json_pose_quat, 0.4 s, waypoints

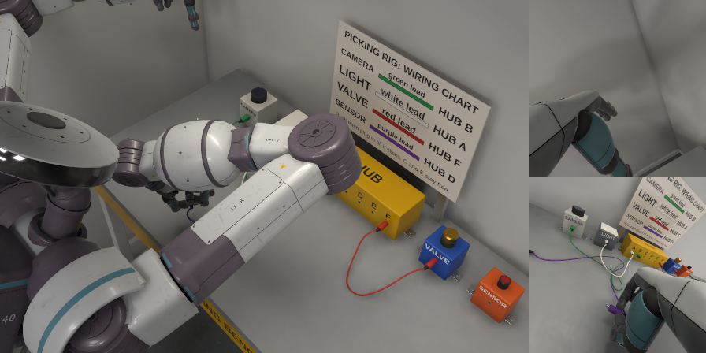R 452 88 55, 1 3 -100, 91 -41 0, 0, tips 24 43 132, 27 71 135, 9 56 79. L 757 516 276, 1 0 -100, 0 -100 0, 119, tips 22 14 152, 30 -130 154, 6 -130 154. Base. Camera -36 -740 1209, 44 50 -74, 75 -66 0
{"right": {"position": [0.452, 0.088, 0.055], "rotation": [0.009, -0.841, -0.541, -0.010], "gripper": 0.000, "thumb": [0.024, 0.043, 0.132], "index": [0.027, 0.071, 0.135], "middle": [0.009, 0.056, 0.079]}, "left": {"position": [0.757, 0.516, 0.276], "rotation": [0.000, 1.000, -0.002, 0.005], "gripper": 0.119, "thumb": [0.022, 0.014, 0.152], "index": [0.030, -0.130, 0.154], "middle": [0.006, -0.130, 0.154]}, "base": [0.000, 0.000, 0.000]}

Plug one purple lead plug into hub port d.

{"right": {"position": [0.471, -0.027, 0.057], "rotation": [0.006, -0.938, -0.345, -0.006], "thumb": [0.025, 0.050, 0.129], "index": [0.028, 0.064, 0.131]}}
